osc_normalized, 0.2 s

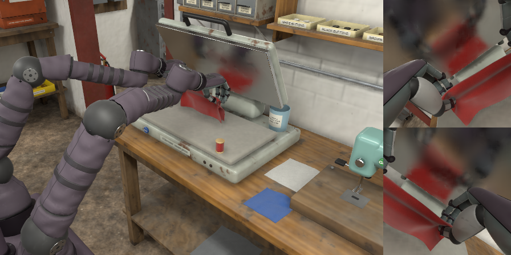R 787 -143 952, 47 -1 -89, 89 -2 47, 0, tips 16 33 139, 22 45 140, 4 43 141, -12 43 136, -27 45 121. L 791 42 954, 47 0 -88, -88 1 -47, 0, tips 15 -32 140, 23 -45 141, 3 -42 140, -12 -42 136, -27 -45 121. Camera -120 -931 1498, 61 62 -49, 71 -70 0

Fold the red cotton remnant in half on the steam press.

[0.000, 0.000, 0.000, 0.000, 0.000, 0.000, 1.00, 0.000, 0.000, 0.000, 0.000, 0.000, 0.000, 0.000, 0.000, 0.000, 0.000, 0.000, 0.000, 0.000, 0.000, 0.000, 0.000, 0.000, 0.000, 0.000, 0.000, 0.000, 1.00, 0.000, 0.000, 0.000, 0.000, 0.000, 0.000, 0.000, 0.000, 0.000, 0.000, 0.000, 0.000, 0.000, 0.000, 0.000]
